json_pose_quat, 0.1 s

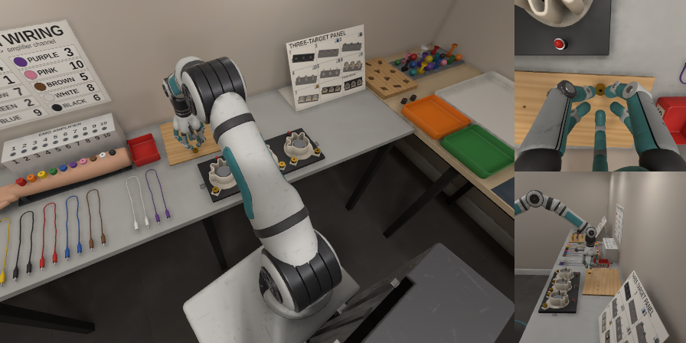R 711 -70 73, 0 0 -100, 91 41 0, 33, tips 0 -24 146, 23 -8 146, 15 20 146, -14 19 146, -24 -7 146. Base. Head -37 54. Camera 3 142 816, 47 -36 -81, -60 -80 0
{"arm": {"position": [0.711, -0.070, 0.073], "rotation": [0.002, -0.541, -0.841, 0.001], "gripper": 0.033, "thumb": [0.000, -0.024, 0.146], "index": [0.023, -0.008, 0.146], "middle": [0.015, 0.020, 0.146], "ring": [-0.014, 0.019, 0.146], "little": [-0.024, -0.007, 0.146]}, "base": [0.000, 0.000, 0.000], "head": [-0.643, 0.935]}

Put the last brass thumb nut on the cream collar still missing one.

{"arm": {"position": [0.711, -0.070, 0.069], "rotation": [0.001, -0.541, -0.841, 0.001], "index": [0.023, -0.007, 0.146]}, "head": [-0.640, 0.933]}
